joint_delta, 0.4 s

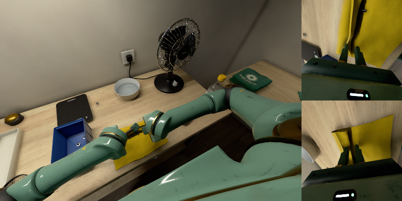R joints 55 41 -90 131 62 -111 36, 353 -136 36, 42 -1 -91, -91 0 -42, 20. L joints 44 16 -78 118 67 -132 42, 355 17 41, 42 0 -91, -91 0 -42, 20. Torso joints 402. Base. Head -25 50. Camera 115 -33 555, 58 -27 -77, -42 -91 0

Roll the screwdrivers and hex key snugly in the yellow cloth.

R554499540495658480487500 L527486564493669418534500 B500500500
